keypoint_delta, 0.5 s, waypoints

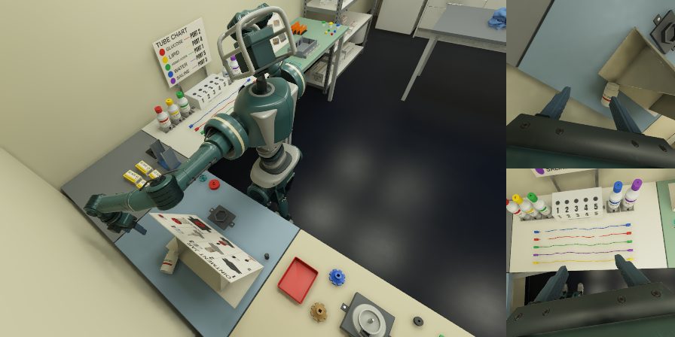R -62 651 1408, -40 89 22, 47 0 88, 86. L -554 880 406, 18 98 -1, 96 -18 -22, 72. Base. Camera 1060, -7 78 62, 100 8 0

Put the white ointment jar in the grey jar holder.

L527566470499501500499500500 B500500500
